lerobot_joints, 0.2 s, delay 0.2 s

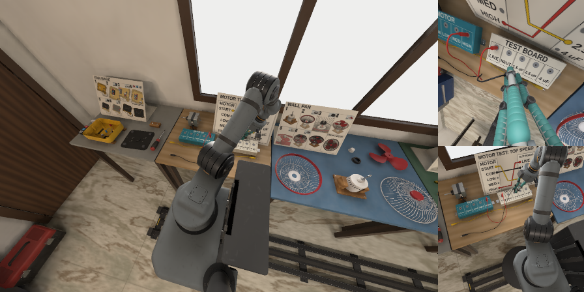R joints 104 14 49 96 11 57 -125, -51 -508 126, 38 0 -93, -43 -88 -18, 15. Torso joints 852. Base. Head -77 54. Camera -45 98 856, 13 -57 -81, -98 -22 0
{"j1.pos": 103.7, "j2.pos": 13.8, "j3.pos": 49.1, "j4.pos": 96.1, "j5.pos": 11.2, "j6.pos": 56.8, "j7.pos": -124.6, "grip.pos": 11, "t1.pos": 852.3, "forward.pos": 0.0, "left.pos": 0.0, "turn_left.pos": 0.0, "pan.pos": -77.3, "tilt.pos": 54.4}

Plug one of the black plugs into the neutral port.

{"j1.pos": 100.0, "j2.pos": 18.5, "j3.pos": 59.7, "j4.pos": 83.9, "j5.pos": 14.0, "j6.pos": 67.2, "j7.pos": -130.4, "grip.pos": 0, "t1.pos": 853.0, "forward.pos": -0.1, "left.pos": 0.0, "turn_left.pos": 0.0, "pan.pos": -77.3, "tilt.pos": 54.4}
